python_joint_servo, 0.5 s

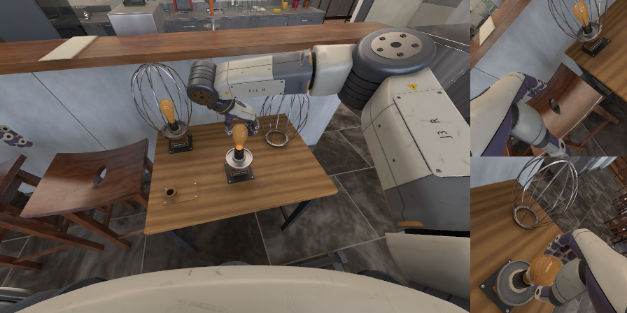R joints 106 7 -103 90 -97 109 -39, 533 -25 239, 0 1 -100, 46 -89 -1, 50, tips 17 14 124, 22 78 125, 4 79 125, -13 72 121, -28 74 109. L joints -16 65 66 122 83 -107 10, 338 495 336, 0 0 -100, -100 0 0, 96, tips 15 12 123, 21 -106 124, 4 -106 125, -13 -107 122, -28 -104 102. Torso joints 659. Base. Head -1 51. Camera 126 -1 605, 63 -1 -78, -2 -100 0
right.servo_j([1.846, 0.126, -1.793, 1.576, -1.686, 1.897, -0.682])
right.gripper.move(0.050)
right.move_thumb(0.017, 0.014, 0.124)
right.move_index(0.022, 0.078, 0.125)
right.move_middle(0.004, 0.079, 0.125)
right.move_ring(-0.013, 0.072, 0.121)
right.move_little(-0.028, 0.074, 0.109)
left.servo_j([-0.276, 1.136, 1.157, 2.136, 1.447, -1.865, 0.167])
left.gripper.move(0.096)
left.move_thumb(0.015, 0.012, 0.123)
left.move_index(0.021, -0.106, 0.124)
left.move_middle(0.004, -0.106, 0.125)
left.move_ring(-0.013, -0.107, 0.122)
left.move_little(-0.028, -0.104, 0.102)
torso.move(0.659)
base.move(0.000, 0.000, 0.000)
head.move(-0.022, 0.891)

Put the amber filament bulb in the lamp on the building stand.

right.servo_j([1.869, -0.029, -1.977, 1.092, -1.066, 2.006, 0.063])
right.gripper.move(0.035)
right.move_thumb(0.016, 0.035, 0.120)
right.move_index(0.020, 0.066, 0.124)
right.move_middle(0.004, 0.071, 0.124)
right.move_ring(-0.012, 0.071, 0.121)
left.servo_j([-0.277, 1.130, 1.159, 2.141, 1.446, -1.866, 0.167])
torso.move(0.660)
